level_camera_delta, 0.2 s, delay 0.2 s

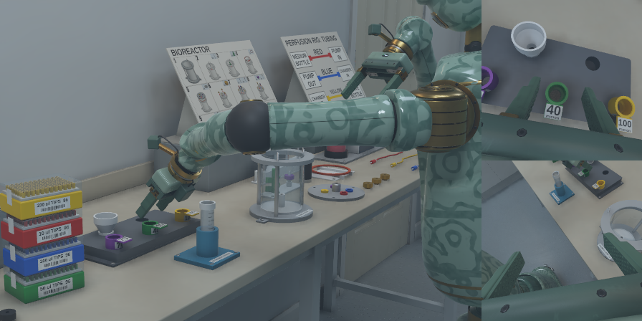R 289 251 1765, -61 65 -45, -56 5 83, 110. L -185 484 1609, -54 76 36, 55 0 83, 58. Base. Camera 566, 0 23 97, 100 -2 0

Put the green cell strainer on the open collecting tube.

R500500500 L499513499 B500500500
